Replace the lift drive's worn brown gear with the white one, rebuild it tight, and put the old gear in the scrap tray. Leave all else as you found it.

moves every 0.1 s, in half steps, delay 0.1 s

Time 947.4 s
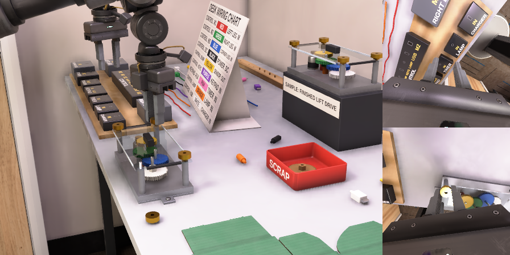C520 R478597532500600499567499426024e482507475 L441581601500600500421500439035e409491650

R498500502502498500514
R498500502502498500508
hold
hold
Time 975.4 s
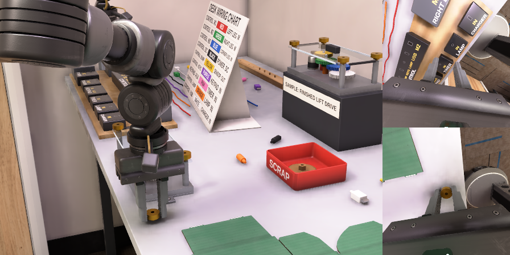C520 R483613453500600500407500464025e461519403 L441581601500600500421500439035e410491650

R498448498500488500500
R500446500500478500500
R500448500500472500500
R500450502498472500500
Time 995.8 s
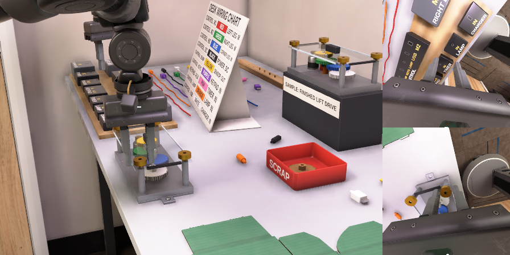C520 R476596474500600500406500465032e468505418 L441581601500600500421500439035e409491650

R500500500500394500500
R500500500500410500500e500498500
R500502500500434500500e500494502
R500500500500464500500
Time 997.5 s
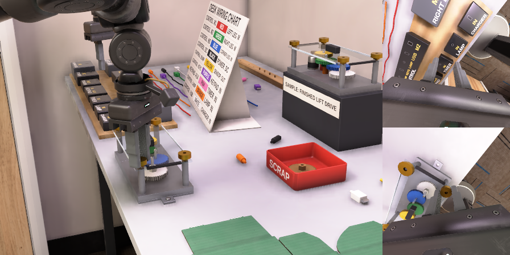C520 R476597474500600500459500409025e468505418 L441581601500600500421500439035e409491650

R500500502500548500500
R500500500500576500500
R500500500500596500500
R500500500500608500500e498498500
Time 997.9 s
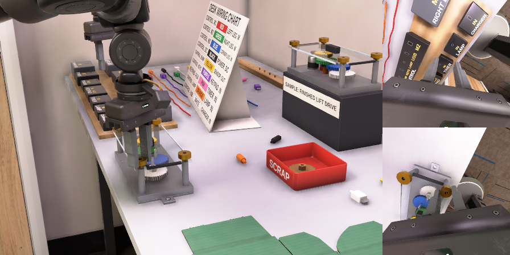C520 R476597474500600500434500425025e468506418 L441581601500600500421500439035e409491650

R500498500500610500500e498494502
R500498500500610500500e500496500
R500498500500612500500e500500498
R500498500500610500500e500500498
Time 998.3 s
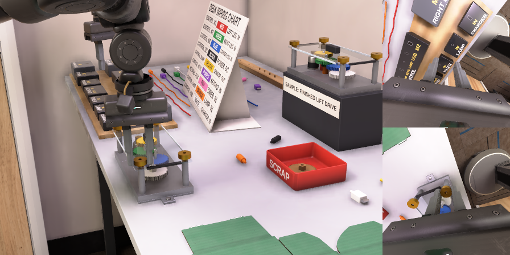C520 R476597474500600500400500493025e468505418 L441581601500600500421500439035e409491650

R498498500500610500500e500500498
R498498500500612500500e500500498
R498498500500612500500e500500498
R498498500500610500500e500500498
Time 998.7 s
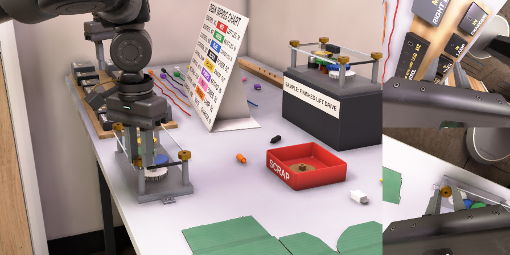C520 R476597474500600500424500565025e468506418 L441581601500600500421500439035e409491650

R498498500500610500500e500498500
R498498500500610500500e500498500
R498498500500610500500e500500498
R498498500500610500500e500500498
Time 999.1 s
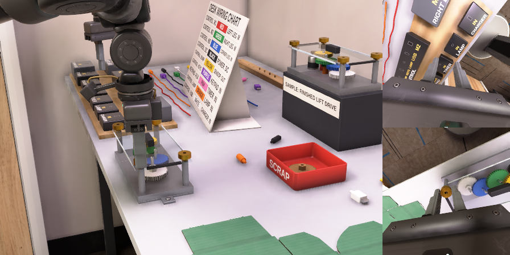C520 R476597474500600500493500600025e468506418 L441581601500600500421500439035e409491650

R498498502500610500500
R498498502500610500500
R498498502502608500500e498500498
R498498502502610500500e498498498
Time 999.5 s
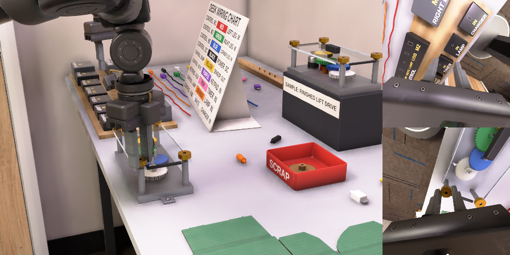C520 R476597473500600499566500575025e469506418 L441581601500600500421500439035e409491650

R498498502500610500500e500498500
R498498502500610500500
R498498502500610500500
R500498502502608500500e498498500
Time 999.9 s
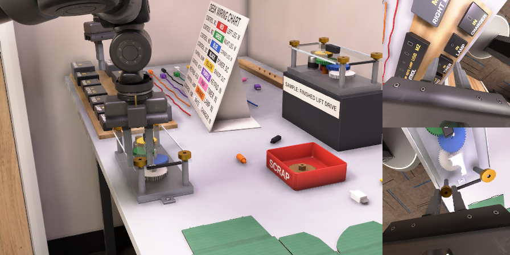C520 R476597473500600499600500507025e469506418 L441581601500600500421500439035e409491650

R500500502502610500500e498496500
R500498502500610500500
R500498502500606500500
R500498502500590500500
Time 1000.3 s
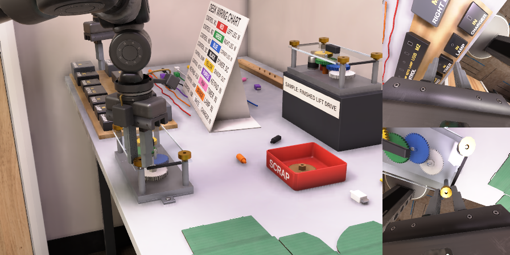C520 R476597473500600500576500435025e468506418 L441581601500600500421500439035e409491650

R500498502500566500500
R500498502500536500500
hold
hold
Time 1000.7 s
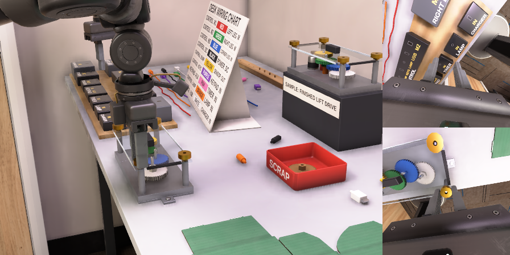C520 R476597474500600500536500407025e469507418 L441581601500600500421500439035e409491650

hold
R500498502502500500515
R500498502502500500508
hold
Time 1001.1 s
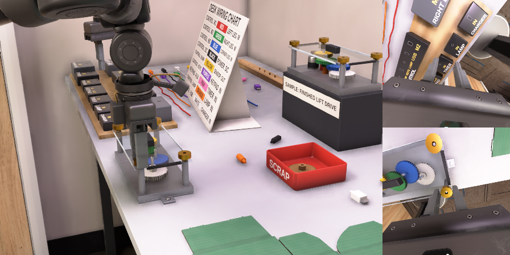C520 R476597474500600500535501406036e469507417 L441581601500600500421500439035e409491650

R500500498498500500496
hold
hold
R498500500500488500500
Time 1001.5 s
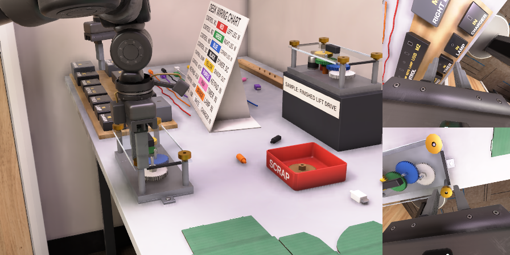C520 R476597474500600500535500406036e469507418 L441581601500600500421500439035e409491650

R498500500502466500497e498494500
R500500500502438500500e498494500
R500500500500412500500e498496502
R500500500500398500500e500500502
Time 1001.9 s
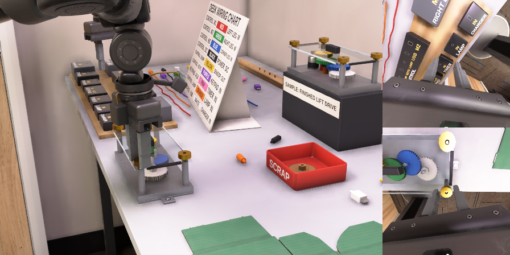C520 R476597474500600500562501422033e468506417 L441581601500600500421500439035e410491650

R500500500500392500500
R500498500500390500500
R500500500500390498500
R500498500500390498500e498496502
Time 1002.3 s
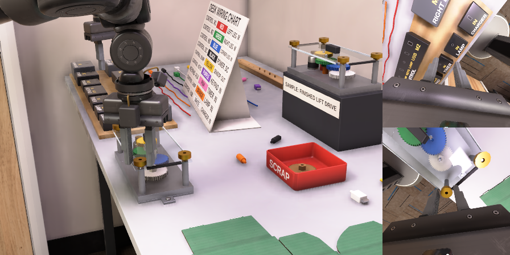C520 R476597474499600500599501487033e469506417 L441581601500600500421500439035e410491650

R500500500500390500500e498494502
R500500500500390500500e500496502
R500500500500390500500e500498500
R500500500500390500500
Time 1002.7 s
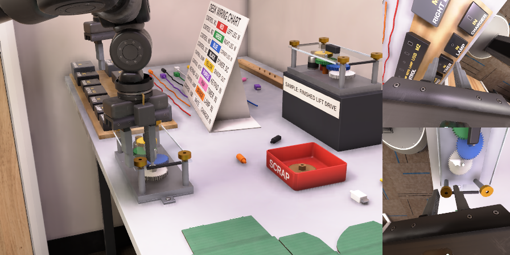C520 R476597474500600500579500561033e468506418 L441581601500600500421500439035e409491650

R500500500500390500500
R498500500500390500500
R498500500500390500500e500496500
R500498500500392500500e498492502
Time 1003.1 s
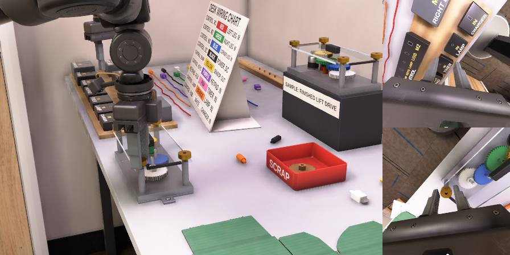C520 R476597474500600500513500599033e469506418 L441581601500600500421500439035e409491650

R500498500500390500500e498496500
R500500500500390500500
R500500500502390500500
R500500500500390500500e500498500
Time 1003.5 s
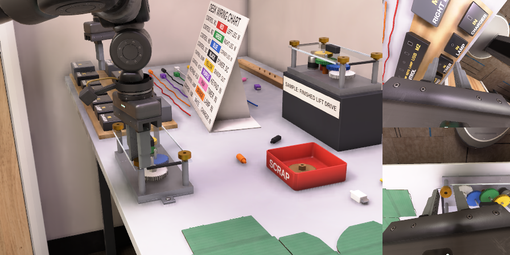C520 R476597474500600500439500579033e468506418 L441581601500600500421500439035e409491650

R500500500500390500500e500494502
R500500502500392500500e500494502
R498500502500390500500e500498500
R498500500500390500500
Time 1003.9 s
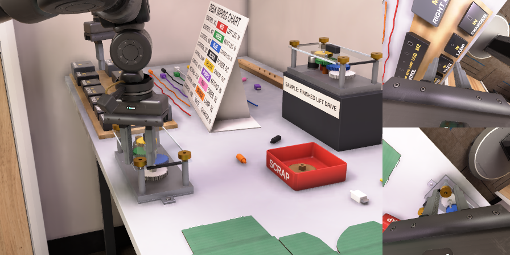C520 R476597474500600500400500504033e468505418 L441581601500600500421500439035e409491650

R500498498500390500500
R500500498500390500500e500498498
R500500500500390500500e500496500
R500500502500402500500e500498500
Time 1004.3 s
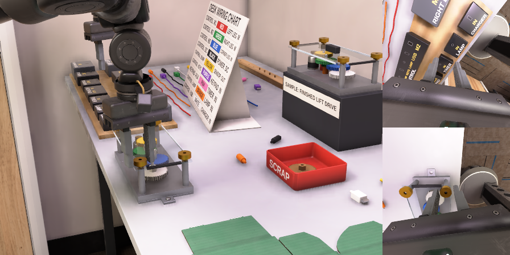C520 R476597474500600500427500431033e468505418 L441581601500600500421500439035e409491650

R500500502500424500500
R500500500500452500500
R500500500500478500500
hold
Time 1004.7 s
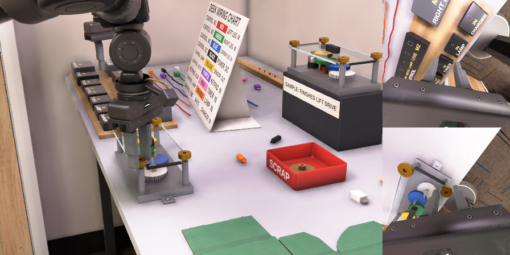C520 R476597474500600500458500409033e468506418 L441581601500600500421500439035e409491650

hold
R498500500500500500496
hold
R500500500500500500496
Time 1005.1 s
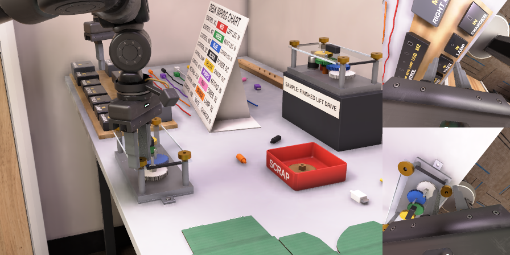C520 R476597474500600500459500409029e468506418 L441581601500600500421500439035e409491650

hold
R500500500500500500496
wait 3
R500500500500500500496
hold
hold
R500498500500522500500
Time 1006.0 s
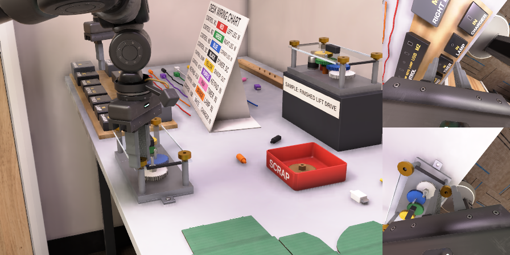C520 R476597474500600500459500409025e468506418 L441581601500600500421500439035e409491650

R500498500500548500500
R500498500500576500500e500496500
R500498500500596500500e500494500
R500498500500606500500e500496500
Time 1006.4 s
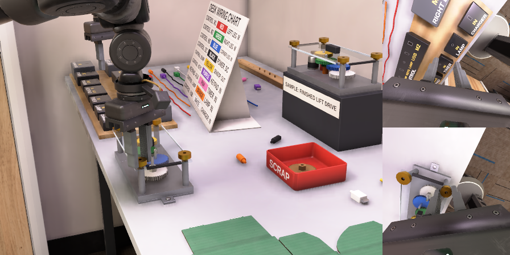C520 R476597474500600500427500432025e468505418 L441581601500600500421500439035e409491650

R500498500500608500500
R500498500500610500500
R500498500500612500500e498498500
R498498500500612500500e498496500
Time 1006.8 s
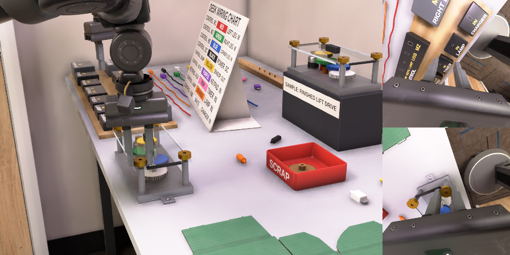C520 R476597474500600500400500492025e469506418 L441581601500600500421500439035e409491650

R498498498500610500500e498498498
R498498498500608500500e500500498
R498498498500610500500
R496498498500610500500
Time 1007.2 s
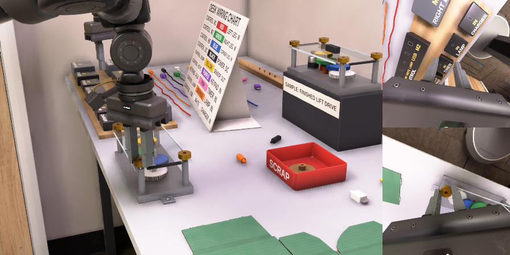C520 R476597474500600500425500566024e468506418 L441581601500600500421500439035e409491650

R496498498500610500500e500498500
R496498500500608502500e500496502
R498500500500610502500e500498502
R496498500500610502500e500500502
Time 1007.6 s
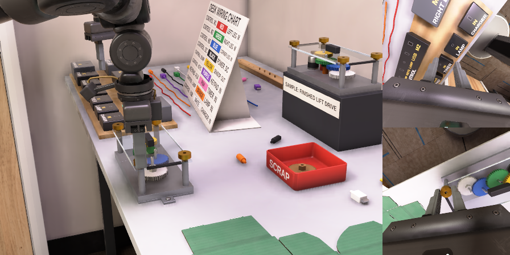C520 R477597474501600500493500600024e468506417 L441581601500600500421500439035e410491650

R496498500500610500500e500500502
R496498500500610500500e500500502
R496498500500610500500e500502502
R496498502500610502500e500502502
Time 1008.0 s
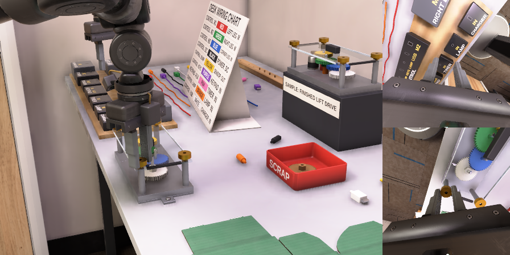C520 R476597473501600500566500575024e468506417 L441581601500600500421500439035e410491650

R498498502500610502500
R498498502500610502500
R498498502500610500500e500498500
R498498502500610500500e500496500
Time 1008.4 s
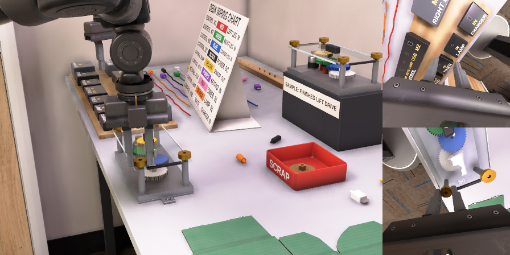C520 R476597473500600500600500507024e468507417 L441581601500600500421500439035e409491650

R498498502500610500500e500498500
R498498500500612500500e500500498
R498498500500608500500e498500498
R498498500500588500500e498500498
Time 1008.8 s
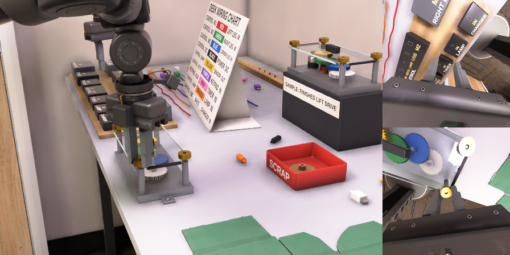C520 R476597474500600500575500434024e469506418 L441581601500600500421500439035e409491650

R500498500500564500500e500500498
R500498500500534500500e500498500
hold
R500498500500502500500
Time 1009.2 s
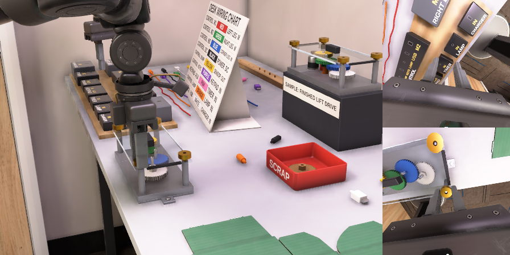C520 R476597474500600500537500407024e469506418 L441581601500600500421500439035e409491650

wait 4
R500496500
hold
hold
R500496500500500500514
R500496500500500500508
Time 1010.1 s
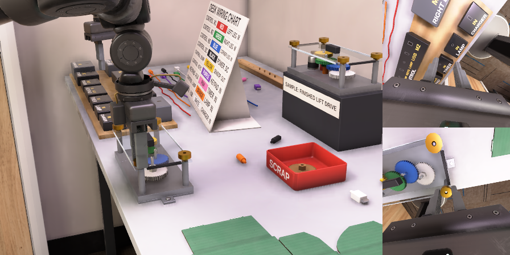C520 R476597474499600500536500407024e468506418 L441581601500600500421500439035e409491650

hold
hold
R500500500500490500500
R500500500500468500500
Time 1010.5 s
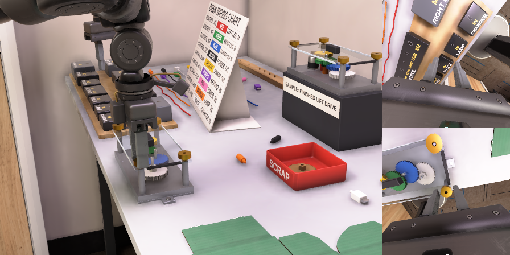C520 R476596474499600500536500407032e468506418 L441581601500600500421500439035e409491650

R498500500500440500500
R498500500500414500500
R500500500500396500500e500498500
R500500500500392500500e500496500
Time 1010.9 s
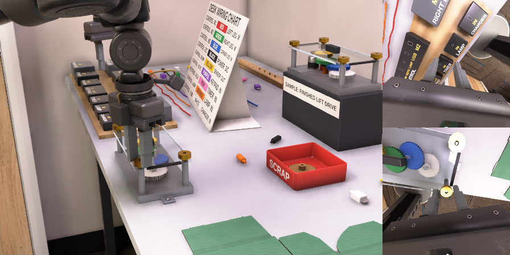C520 R476597474500600500575500434032e468507417 L441581601500600500421500439035e409491650

R500500500500388500500e500496500
R500500500500390500500e500498498
R500500500500390500500e500498498
R500500500500392500500e500498498
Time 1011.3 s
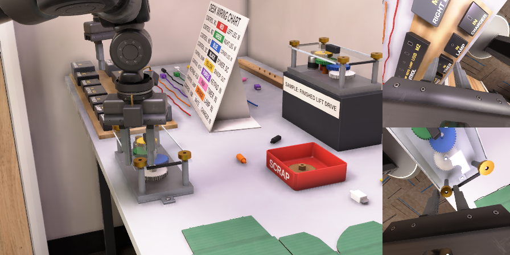C520 R476597474500600500600500507032e468506418 L441581601500600500421500439035e409491650

R498500500500390500500e500500498
R500500500500390500500
R500500500500390500500
R500500500500390500500e500496500
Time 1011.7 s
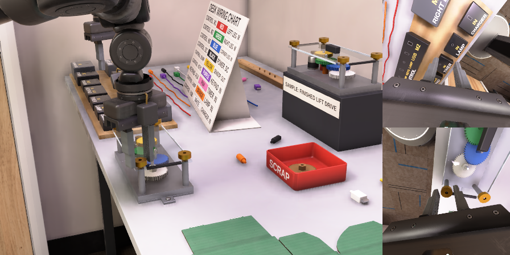C520 R476597474500600500566500575032e468506418 L441581601500600500421500439035e409491650

R500500500500388500500e498494500
R500500500500390500500e500496500
R498500500500390500500e500500498
R500498500502390500500e500498498
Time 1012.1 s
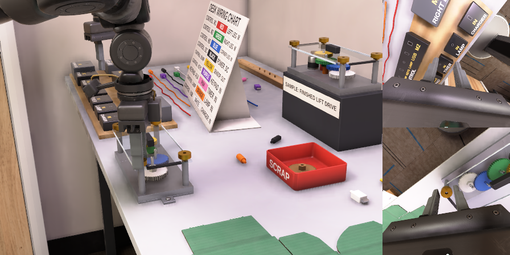C520 R476597474500600500483500599032e468506418 L441581601500600500421500439035e409491650

R500500500502392500500e500500498
R500500500500392500500
R498500500500390500500
R500498502500390500500e498498500
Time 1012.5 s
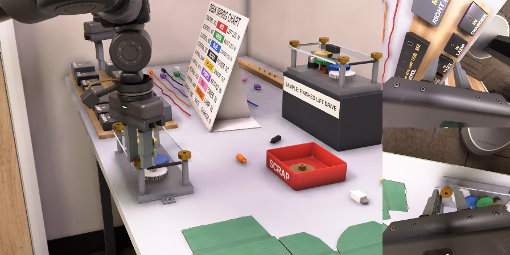C520 R476597474500600500425500566032e469506418 L441581601500600500421500439035e410491650

R500498500500390500500e498496500
R500498500500390500500e498496500
R500500500500388500500e500498500
R500502500500390500500
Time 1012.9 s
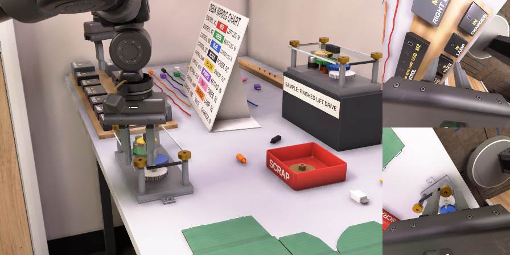C520 R476597474500600500400500493032e468505418 L441581601500600500421500439035e409491650

R500500502500390500500
R500500500500390500500e500498498
R500500500500402500500e498496498
R500500500500422500500e498498498
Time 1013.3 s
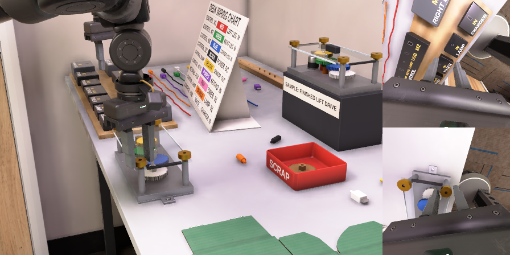C520 R476597474500600500440500420032e468505418 L441581601500600500421500439035e409491650

R500500500500450500500e500500498
R500498500500478500500
hold
hold
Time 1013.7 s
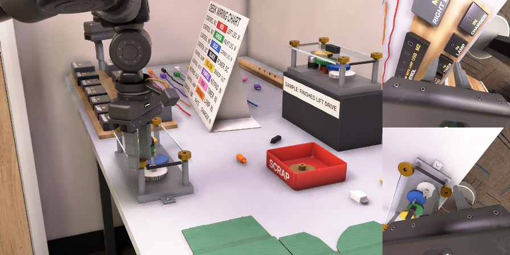C520 R476597474500600500459500409032e468505418 L441581601500600500421500439035e409491650

R500500500500500500493
hold
hold
R500500500500500500493
hold
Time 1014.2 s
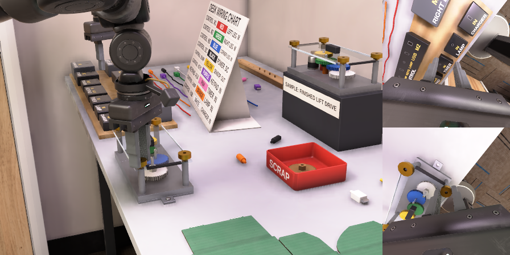C520 R476597474500600500459500409025e468505418 L441581601500600500421500439035e409491650

R498500500500500500493
hold
hold
R500500500500514500500
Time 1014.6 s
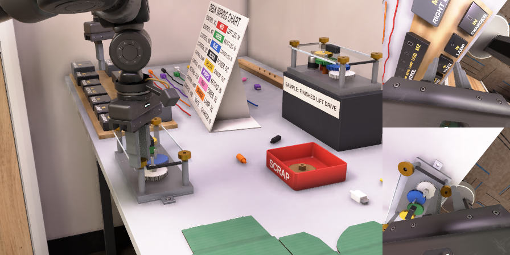C520 R476597474500600500459500409024e468505418 L441581601500600500421500439035e409491650

R500500500500530500500
R500500500500546500500
R500500500500560500500
R500500500500566500500
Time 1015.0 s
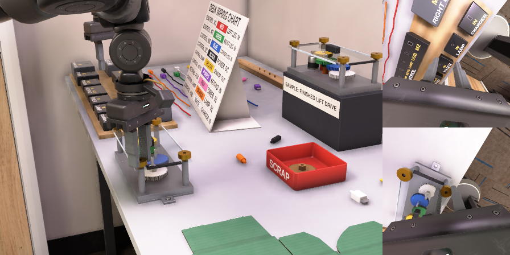C520 R476597474500600500443500418024e468506418 L441581601500600500421500439035e409491650

R500500500500566500500e500496500
R500500500500566500500e498496500
R500500500500568500500e498498500
R500500500500568500500e500500498
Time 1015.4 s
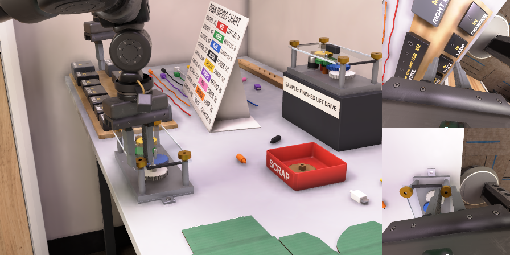C520 R476597474500600500412500453024e468505418 L441581601500600500421500439035e409491650

R500502500500566500500e502500500
R500502500500566500500
R500502500500566500500
R498502500500566500500
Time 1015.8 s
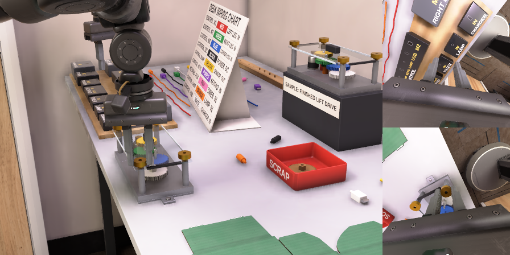C520 R476597474500600500400500499024e468505418 L441581601500600500421500439035e409491650

R498502500500566500500
R498502500500566500500e500498500
R498502500500566500500e498496500
R498502500500566500500e500498498
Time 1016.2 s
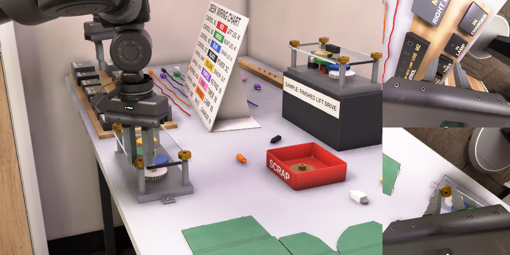C520 R476597474500600500411500545024e468506418 L441581601500600500421500439035e409491650

R498502500500566500500e500502498
R498502500500566500500e502500498
R498502500500568500500e500502498
R498502500500566500500e500500498
